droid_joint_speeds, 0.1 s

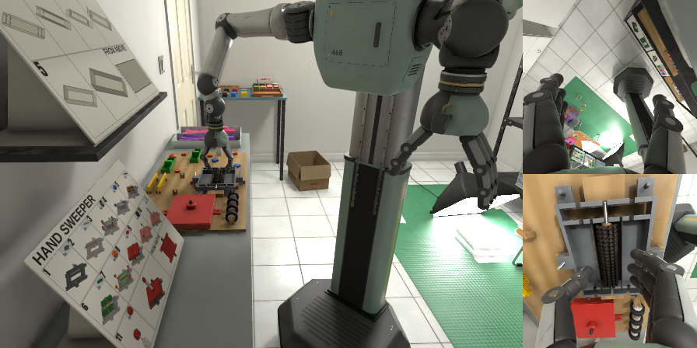R joints 70 92 -115 118 -48 -19 -28, 267 -463 884, 1 0 -100, -73 69 0, 51, tips 0 -34 147, 23 39 149, 0 34 149, -23 39 149. L joints -30 133 20 119 -57 23 -125, 455 359 1159, 0 0 -100, 0 -100 0, 126, tips 0 76 145, 23 -74 147, 0 -74 147, -23 -74 147. Torso joints 881. Base. Camera 1032 502 1400, -66 -63 -41, -69 72 0

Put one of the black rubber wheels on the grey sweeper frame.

[0.00, 0.00, 0.00, 0.00, 0.00, 0.00, 0.00, 0.04, 0.000, -0.049, -0.023, 0.000, 0.164, -0.096, 0.000, 0.078, -0.022, 0.000, 0.163, -0.097, 0.00, 0.00, 0.00, 0.00, 0.00, 0.00, 0.00, 0.00, 0.000, 0.000, 0.000, 0.000, 0.000, 0.000, 0.000, 0.000, 0.000, 0.000, 0.000, 0.000, 0.000, 0.000, 0.000, 0.00]
